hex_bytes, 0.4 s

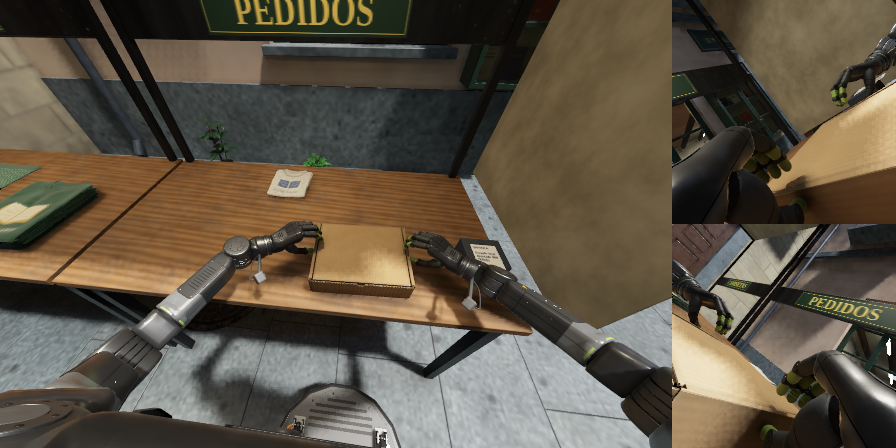R 232 561 418, -58 65 49, -50 -76 42, 36, tips 19 23 124, 21 74 126, 4 74 125, -12 74 122, -27 76 110. L -71 560 452, 64 70 31, -63 71 -32, 34, tips 20 -25 123, 21 -74 126, 4 -74 125, -12 -75 121, -27 -77 109. Base. Camera 1463, 0 72 70, 100 0 0

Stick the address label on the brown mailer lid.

8376B95C87055E194B9827C47CA8058008008008008008008008008008008008007ED76075660982D84F97C7B9851809800800800800800800800800800800800800800800800
